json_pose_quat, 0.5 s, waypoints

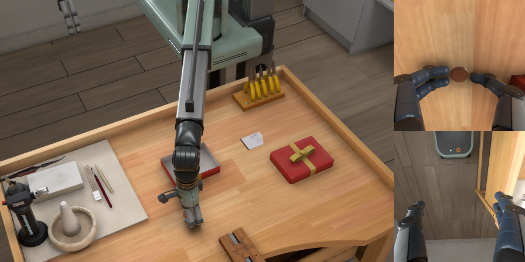R 481 48 282, 0 0 -100, 0 100 0, 126, tips 0 -75 146, 12 74 147, -12 74 147. L 391 740 -1, 0 0 -100, -10 -99 0, 34, tips 0 26 129, 12 -25 130, -12 -25 130. Camera 732 1488 1191, -31 -62 -72, -89 45 -1
{"right": {"position": [0.481, 0.048, 0.282], "rotation": [0.000, 0.000, 1.000, -0.001], "gripper": 0.126, "thumb": [0.000, -0.075, 0.146], "index": [0.012, 0.074, 0.147], "middle": [-0.012, 0.074, 0.147]}, "left": {"position": [0.391, 0.740, -0.001], "rotation": [0.001, -0.999, 0.051, 0.000], "gripper": 0.034, "thumb": [0.000, 0.026, 0.129], "index": [0.012, -0.025, 0.130], "middle": [-0.012, -0.025, 0.130]}}

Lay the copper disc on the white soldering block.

{"right": {"position": [0.481, 0.049, 0.282]}, "left": {"position": [0.390, 0.740, -0.002], "gripper": 0.019, "thumb": [0.000, 0.019, 0.129], "index": [0.012, -0.016, 0.130], "middle": [-0.012, -0.016, 0.130]}}
